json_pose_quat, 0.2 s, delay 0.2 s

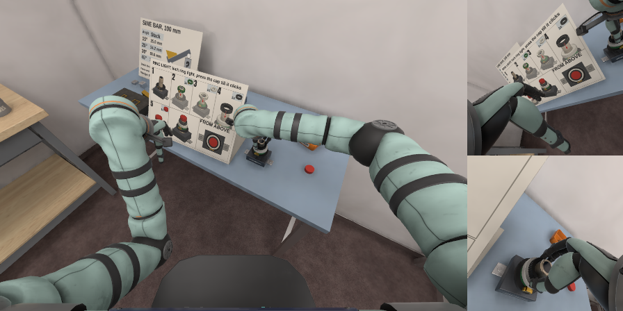R 545 -102 946, 0 0 -100, 67 -74 0, 36, tips 12 14 105, 19 63 105, 3 64 106. L 433 194 1064, 0 0 -100, -100 0 0, 81, tips 13 10 103, 18 -89 104, 3 -90 105. Base. Head 0 50. Camera 92 0 1463, 61 0 -79, 0 -100 0
{"right": {"position": [0.545, -0.102, 0.946], "rotation": [0.000, -0.932, -0.362, -0.002], "gripper": 0.036, "thumb": [0.012, 0.014, 0.105], "index": [0.019, 0.063, 0.105], "middle": [0.003, 0.064, 0.106]}, "left": {"position": [0.433, 0.194, 1.064], "rotation": [0.001, 0.707, -0.707, -0.001], "gripper": 0.081, "thumb": [0.013, 0.010, 0.103], "index": [0.018, -0.089, 0.104], "middle": [0.003, -0.090, 0.105]}, "base": [0.000, 0.000, 0.000], "head": [-0.002, 0.873]}

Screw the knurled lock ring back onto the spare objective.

{"right": {"position": [0.545, -0.102, 0.947], "rotation": [-0.002, -0.939, -0.343, -0.001], "gripper": 0.022, "thumb": [0.015, 0.033, 0.101], "index": [0.017, 0.051, 0.103], "middle": [0.004, 0.056, 0.104]}, "left": {"position": [0.432, 0.194, 1.064], "rotation": [0.000, 0.707, -0.707, -0.001]}, "base": [0.000, 0.000, 0.001]}
